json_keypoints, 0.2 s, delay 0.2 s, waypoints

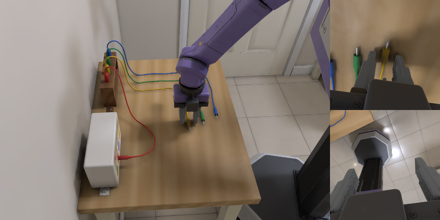R 360 -224 371, 0 0 -100, 0 -100 0, 94. L 485 162 22, 0 0 -100, 98 22 0, 30. Base. Camera 458 742 693, 11 -66 -74, -99 -17 0
{"right": {"points": [360.1, -223.9, 490.8, 360.1, -166.8, 370.8, 360.2, -280.8, 370.7]}, "left": {"points": [485.2, 162.1, 141.7, 509.8, 167.4, 21.8, 461.1, 156.4, 21.7]}, "base": [0.0, 0.0, 0.000]}

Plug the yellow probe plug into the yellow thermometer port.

{"right": {"points": [360.4, -223.4, 490.7, 360.4, -166.3, 370.7, 360.5, -280.3, 370.7]}, "left": {"points": [485.2, 162.6, 133.1, 510.0, 167.6, 13.2, 461.3, 157.1, 13.0]}}
